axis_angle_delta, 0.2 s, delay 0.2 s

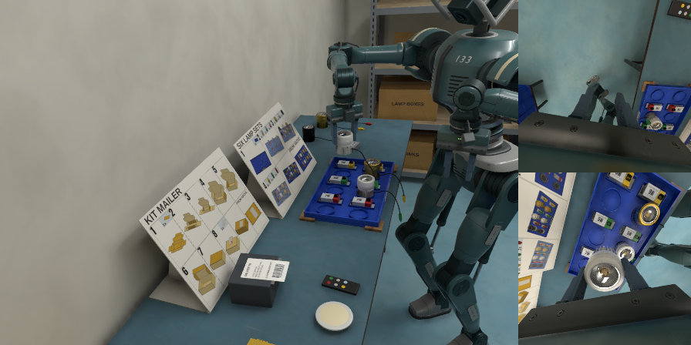R 443 -67 1020, 0 0 -100, -100 -2 0, 58. L 310 335 1058, 0 0 -100, 70 -71 0, 39. Base. Camera 968 1135 1605, -16 -87 -47, -97 23 -10

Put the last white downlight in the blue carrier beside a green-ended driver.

right position: 1.7 -1.2 -1.7; gripper: 5.2
base: 0.0 0.0 0.0
